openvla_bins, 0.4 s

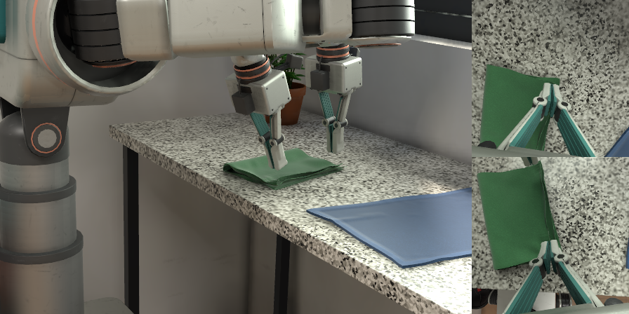R 76 4 1468, 25 83 49, 68 21 -70, 2. L 201 -26 1586, 7 93 36, 69 21 -69, 1. Camera 443, 3 -96 -26

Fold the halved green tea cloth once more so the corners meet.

136 93 103 128 128 128 132 90 74 155 128 128 128 134
